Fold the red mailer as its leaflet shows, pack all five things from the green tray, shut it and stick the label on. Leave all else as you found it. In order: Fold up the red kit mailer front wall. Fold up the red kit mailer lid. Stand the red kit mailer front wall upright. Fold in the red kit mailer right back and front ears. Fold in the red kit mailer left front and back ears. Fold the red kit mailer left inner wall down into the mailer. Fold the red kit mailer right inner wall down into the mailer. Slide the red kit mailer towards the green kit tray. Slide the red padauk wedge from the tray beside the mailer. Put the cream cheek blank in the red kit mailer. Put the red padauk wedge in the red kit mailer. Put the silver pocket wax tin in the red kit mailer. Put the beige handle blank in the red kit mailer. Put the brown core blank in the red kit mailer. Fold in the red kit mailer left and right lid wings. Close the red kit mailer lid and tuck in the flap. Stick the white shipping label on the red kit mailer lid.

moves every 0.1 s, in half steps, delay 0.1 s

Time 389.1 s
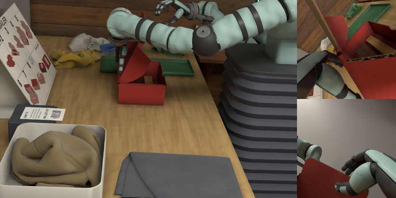C524 R522596644433551446441419498028t513519604i518559605m504559605e623631685 L487634620499600502510502400081t512511603i517411604m503410605e550590560

L504500501
hold
Li501501500
Li502501500
hold
Lt501499500
hold
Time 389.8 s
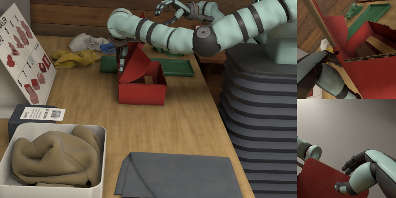C524 R522596644433551446441419498028t513519604i518559605m504559605e623631685 L488635620499600502510502401081t512511603i518411604m503410605e550590560

hold
Li501502500
Li501504501
Lt501500500i501505501
Li501506502
Lt500501500i501507502
Li501507502
Lt499500500i501506501
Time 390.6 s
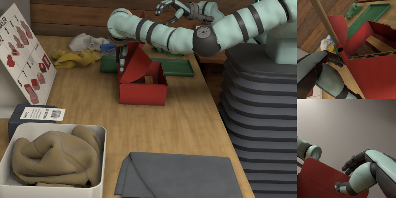C524 R522596645433551446441419498028t513519604i518559605m504559605e624631685 L488635620499600502510502401081t513511603i518417605m503410605e550590560

Li500506501
hold
Li500504501
hold
hold
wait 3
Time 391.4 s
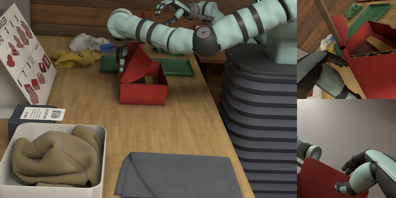C524 R522596644433551446441419498028t513519604i518559605m504559605e623631685 L488635620499600502510502400081t512510603i517422607m503410605e550590560

Li500501500
hold
Li500499500
Li500499500
hold
hold
Li500499500
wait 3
Li500499499
Li501498499
hold
Li500492499
Li500492498
Li500493498
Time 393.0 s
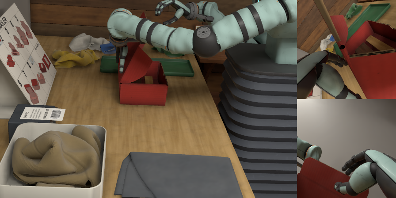C524 R522596644433551446441419498028t513519604i518559605m504559605e623631685 L488635620499600502510502400081t512510603i518416605m503410605e550590560

Li500496499
hold
hold
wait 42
R496494492499500494500e486500489
R490488483500500490500
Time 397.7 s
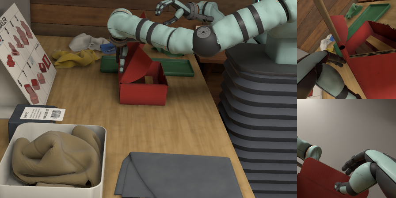C524 R522596644433551446441419498028t513519604i518559605m504559605e623631685 L488635620499600502510502400081t512510603i518411604m503410605e550590560

R485484474500498487500e457502478
R483484470502496484500e442502487
R478484473502498484500e436500489
R474482478500498487500e435498494
R471484486500498493500e438496509
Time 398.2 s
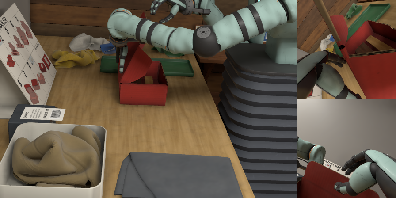C524 R517593638441559445431428496028t513519604i518559605m504559605e611631680 L488635620499600502510502400081t512510603i518411604m503410605e550590560

R470488493e445494524
R476504499e462496537
R482522501e482500544
R490530500e492500544
R497530498e498498539
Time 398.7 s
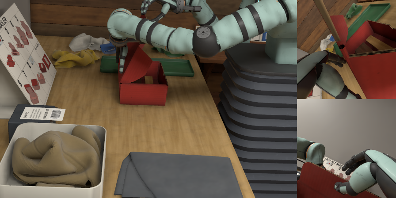C524 R509594636443561445429430495028t513519604i518559605m504559605e600630687 L488635620499600502510502400081t512510603i518411604m503410605e550590560

R498526499e500498530
R501516498e499498522
R503508500
hold
hold
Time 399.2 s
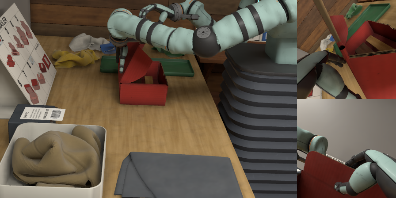C524 R508600635443561445429430496028t513519604i518559605m504559605e600630695 L488635620499600502510502400081t512510603i518411604m503410605e550590560

hold
R504498501t500502500i500499500m500497500e497498508
R509500502t500504500i500496500m500495500e498498516
R512502501t500504500i500498500m500495500e500498517
R512502501t500504500i500501500m500494500
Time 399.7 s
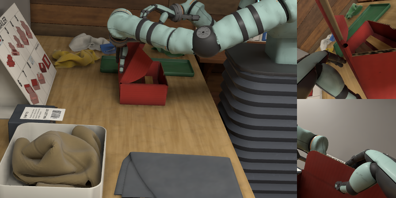C524 R509601636443561445429430496023t513522604i518558605m504556606e600630696 L488635620499600502510502400081t512510603i518411604m503410605e550590560

Rt500503500m500499499e501498508
Rt500503500
Rt500503500
Rt500503500
Rt500503500m500499500
Rt500503500
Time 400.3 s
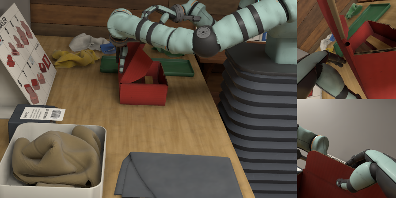C524 R510601636443561445429430495019t513527604i518560605m504557605e601630698 L488635620499600502510502400081t512510603i518411604m503410605e550590560

Rt500503500
Rt499503500
Rt499503500
Rt500503500
Rt500503500
Rt500503500
Rt500503500
Rt500503500
Rt500502499i500497500m500497499
Rt501508496i500492498m500495498
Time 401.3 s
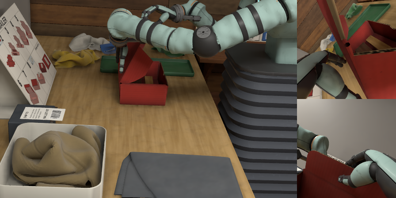C524 R510601636443561445429430495010t513536604i518560605m504557606e601630698 L488635620499600502510502400081t512510603i518411604m503410605e550590560

Rt502516492i499487497m500492497
Rt502518491i499486496m500491497
R504498501t502512493
Ri500489496
Rt501511494i500488496m500493497
hold
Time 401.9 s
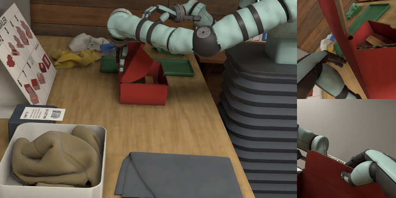C524 R510601636443561445429430496000t514544600i517554604m503553605e601630698 L488635620499600502510502400081t512510603i518411604m503410605e550590560

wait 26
Rt500511494
Rt500511495i500493499m500498501
Ri500489497m501489495
Rm501488494
hold
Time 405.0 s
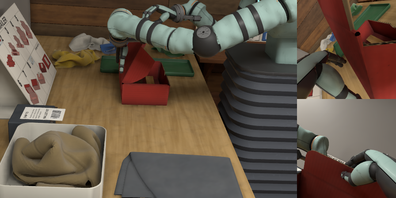C524 R510601636443561445429430496000t514544601i518554605m504552605e601630698 L488635620499600502510502400081t512510603i518411604m503410605e550590560

Rm500489494
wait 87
R508502499498498509500e506498519 L508496499500494500500
R513506500498498519500 L514496495500490500500
R517508500499498522500 L512496497
R517510500499498522500
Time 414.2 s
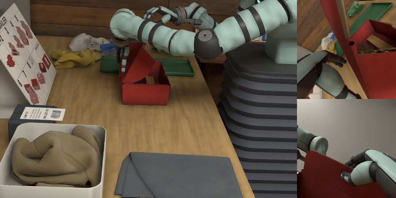C524 R511602636440557444434425495000t514543601i518554605m503552604e603630701 L489635619498600502513502401081t512510603i518411604m503410605e552592558

R519514502498500523500
R519518502498500526500 L503498500
R519520502498500526500
R519522502498500523500 L506498499
R519524502499500522500 L507498500
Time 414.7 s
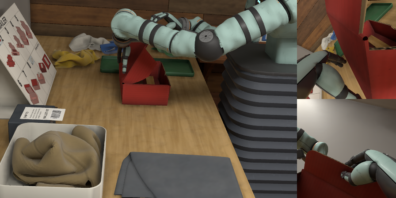C524 R515605636429540442453412497000t514544601i518554605m503552604e614630701 L490635619499600502514502401081t512510603i518411604m503410605e552592557

R518524503499500522500 L507498500
R514522501497500520500
R512520501500500517500 L503498500
R509512502500500510500
R504506501
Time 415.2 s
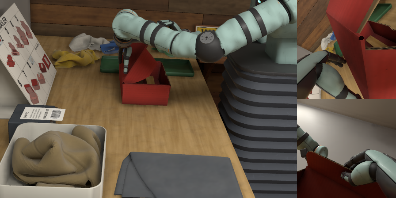C524 R519610637422525442471404498000t513543601i518554605m503554605e621631696 L491635619499600502514502401081t512510603i518411604m503410605e552593557

hold
hold
hold
hold
hold
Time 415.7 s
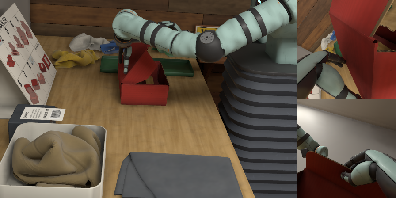C524 R519611637422524442472404499000t513543602i518553605m503553604e622631696 L491635619499600502514502401081t512510603i518411604m503410605e552593557

hold
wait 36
R503510500500500507500 L503498500
R504520501499500514500 L504498501
R504522501499500514500
R501522498498500513500 Lt501500500
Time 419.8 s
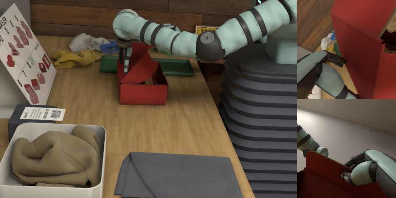C524 R520613637421518442479402499000t513543601i518553605m503553604e623631695 L491635619498600502514502401081t511510603i517411604m503410605e553593557

R498522499499500514500 L502500501t502500500i501500500
R496522499499502514500 Li502500500
R494522498499502514500
R491522498499500514500 L503500502500500500500t503500500i503500500
R490520500500500513500
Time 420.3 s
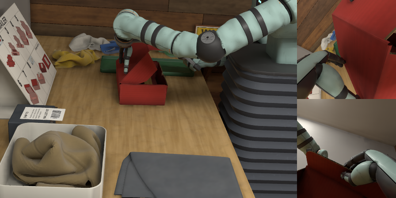C524 R521618637419505442494400501000t513543601i518553605m504554604e622631692 L491635620498600502514502401081t511511603i516411604m503410605e553593557

R490516500500500513500 L503500500t504500500
R490512500500500510500 Lt505499500i504500500
R491510498499500504500i499491497 Lt505498500
Rm500490496e494500488 Li505501500
Rm500491496 Lt505497501i505502500
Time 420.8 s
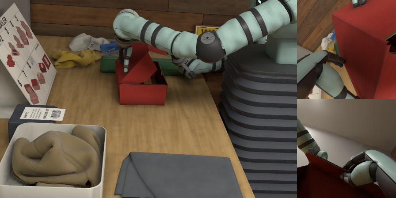C524 R520621637419496441503400502000t513541602i518552604m504554604e617631691 L491635619498600502514502401081t511510602i516410603m503410605e553593556

R494500498 Lt506496501i505504501
L506502502t506494502i504506502
Li504508503
Li504510503
Lt507495501i504512503
Lt507496501i504514504
Lt507497501i504514504
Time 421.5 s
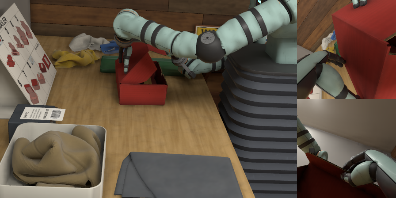C524 R520621637419496441503400502000t512542602i518552604m504555604e618631690 L491635620498600502515503401081t512509603i517411604m503410605e553593556

Lt507498500i504514503
hold
hold
Li505511502
Lt507499500
hold
hold
hold
hold
hold
hold
hold
hold
Lt507499500i505511502
hold
hold
hold
hold
hold
hold
hold
hold
hold
hold
hold
Lt507499500i505511502
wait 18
Lt506499500
hold
hold
hold
hold
Lt505499500
hold
hold
hold
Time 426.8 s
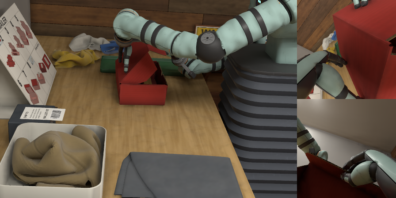C524 R520621637419496441503400502000t512542602i518552604m504555604e618631690 L491634620498600503515503401081t513508602i518416605m503410605e553593556

hold
hold
Lt504498501
hold
hold
hold
hold
Lt504499500
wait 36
R496500499501500496500t501511495i499493498m500492497
R496500499502500494500t500504498i500497499m500497499e498500513
R497500500503498490500t500499500i500501500m500501500
R499502502502494484500t500499500i500501500m500501500
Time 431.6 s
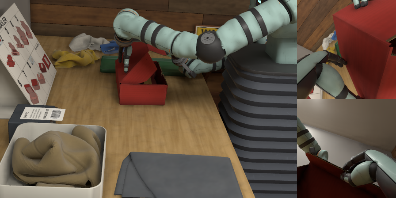C524 R520621637419498441501400501000t512541602i518552604m504555604e618631691 L491634620498600503515503401081t513508602i518416605m503410605e553593556

R500504500502494481500t500498500i500502500m500501500
R504504501503494482500t500498500i500502500m500502500 Lt500500501
R506504502503494482500t500493500i500505500m500505500 Lt497503501i502507501
R508506503503494482500t500480502i500512501m500513501 L506502499i502505501
R508508503503494482500t500475502i499520500m500517501 L506502499
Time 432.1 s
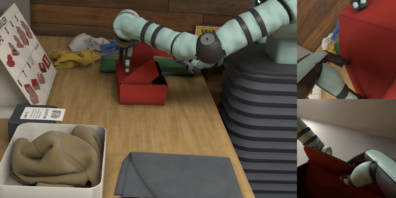C524 R520623637423512437485401499008t512538602i518557605m504559604e620631696 L491635620498600503515503401080t515508603i521422607m503410605e553594556

R509508502503494482500t500474502i499525499m500523500 Li501504501
R509506502504494485500i499512500m500511500 Lt499500500i500502500
R510506503503496490500i500501500m500501500 L506502499i499500500
R510508503503496490500i500493500m500495500 L506504499i499499499
R509508502504496488500i500493500m500494500 L506504499i499499499
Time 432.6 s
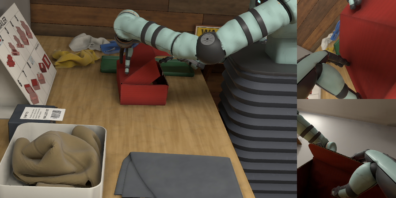C524 R522627638429525434471404495060t512508605i517580605m504580605e621630703 L492635620498600503514503401081t513510603i521423607m503410605e553594556

R508510503504494485500t500499499m500495500 L506504499i498499500
R508512503504494485500m500495500 L506504499i498498500
R506508502i500497501m500494501 Li498499500
Rm499494500 Li498499499
Rm499494500 L500498500i499495499
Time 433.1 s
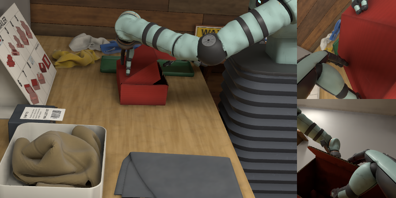C524 R525629639435534432461408490057t512506604i518574605m504576605e622628708 L493636620498600502514502401081t513510603i518421607m503410605e554594556

Li500491498
Rm499495500 Li501492498
Ri500499499m499495500
Ri500500499
Rm499495500 Li500499500
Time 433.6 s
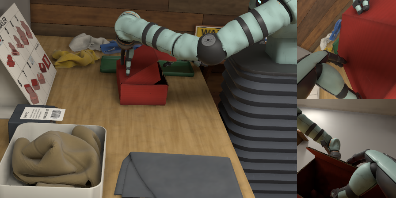C524 R525629639435534432461408490055t512506604i518572606m504574605e622628708 L492636620498600502514502401081t513510603i518412604m503410605e554594556

Ri500501500
Rm498495500
hold
hold
hold
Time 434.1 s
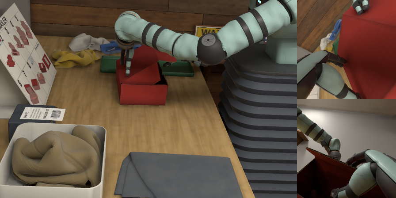C524 R525629639435534432461408490055t512506604i518573605m503573605e622628708 L492636620498600502514502401081t513511603i518411604m503410605e554594556

hold
hold
hold
hold
hold
hold
hold
Rm500496500
hold
hold
hold
Rm500496500
Rm500496500
Rm499497501
hold
hold
hold
hold
hold
hold
Rm500497499
hold
hold
hold
hold
hold
Rm499497500
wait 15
Rm500497500
Rm500497501
hold
hold
Rm499497500
hold
hold
hold
hold
hold
hold
hold
Rm499498499
hold
hold
hold
hold
hold
hold
hold
hold
Rm500498500
Rm500498501
hold
Rm500497501
hold
hold
hold
hold
hold
R499498502504498501500 L504500501500498500500
R499496504509494504500m499498499 L506500502500494500500
